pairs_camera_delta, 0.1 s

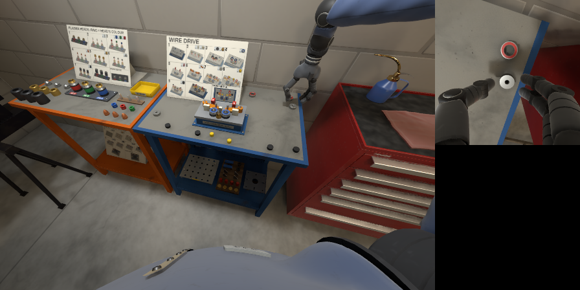R 407 -245 818, 0 64 77, 100 4 -3, 50, tips 0 -37 177, 15 35 178, -15 35 178. Base. Camera 535, 0 -63 -77

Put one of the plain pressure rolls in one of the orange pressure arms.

position x=-1 y=+2 z=+2 rotation rx=+0.2 ry=+0.1 rz=-0.1 grip=+1 thumb thumb_x=+0 thumb_y=+0 thumb_z=+0 index index_x=+0 index_y=+0 index_z=+0 middle middle_x=+0 middle_y=+0 middle_z=+0 | base forward=+0 left=+0 turn_left=+0.0
